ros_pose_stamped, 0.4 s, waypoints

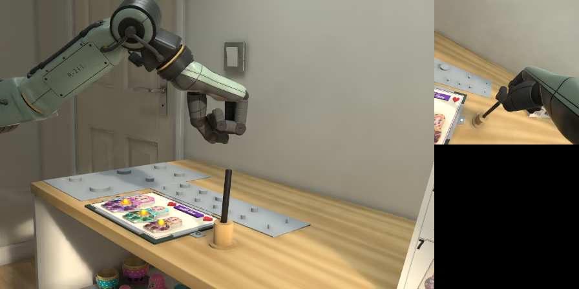R 318 -690 980, 9 -11 -99, 77 -62 14, 0, tips 45 72 127, 27 46 84, 7 47 81, -14 45 72. Camera -414 -1090 1140, 86 48 -18, 49 -87 3
pose: {position: {x: 0.3177, y: -0.6904, z: 0.9804}, orientation: {x: 0.899, y: 0.431, z: 0.019, w: 0.070}}
gripper: {position: 0.0000}
thumb: {thumb_x: 0.0448, thumb_y: 0.0722, thumb_z: 0.1273}
index: {index_x: 0.0266, index_y: 0.0461, index_z: 0.0844}
middle: {middle_x: 0.0072, middle_y: 0.0469, middle_z: 0.0810}
ring: {ring_x: -0.0135, ring_y: 0.0447, ring_z: 0.0723}

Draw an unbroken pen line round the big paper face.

gripper: {position: 0.1082}
thumb: {thumb_x: 0.0230, thumb_y: -0.0069, thumb_z: 0.1497}
index: {index_x: 0.0271, index_y: 0.1238, index_z: 0.1498}
middle: {middle_x: 0.0057, middle_y: 0.1216, middle_z: 0.1498}
ring: {ring_x: -0.0167, ring_y: 0.1260, ring_z: 0.1457}
